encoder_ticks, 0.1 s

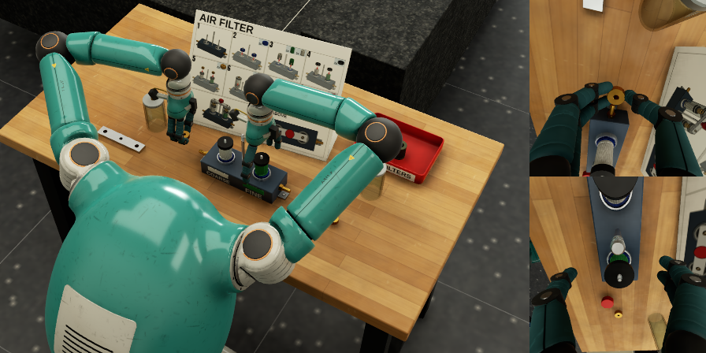R joints 140 55 -85 117 114 -83 90, 393 -43 942, 0 0 -100, 100 0 0, 117, tips 0 -68 146, 12 66 147, -12 66 147. L joints 118 80 -70 129 -73 90 85, 397 186 910, 0 0 -100, 99 13 0, 15, tips 0 16 144, 12 -15 146, -12 -17 146. Torso joints 355. Base. Camera -653 -660 2337, 55 32 -77, 50 -86 0
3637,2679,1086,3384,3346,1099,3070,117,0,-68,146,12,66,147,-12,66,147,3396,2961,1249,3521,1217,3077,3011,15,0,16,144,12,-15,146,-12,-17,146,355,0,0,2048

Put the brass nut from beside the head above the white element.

3640,2719,1094,3401,3357,1086,3053,100,0,-59,145,12,56,146,-12,55,146,3470,2907,1236,3490,1260,3095,3268,0,0,-3,136,12,-1,141,-12,-1,140,356,0,0,2048
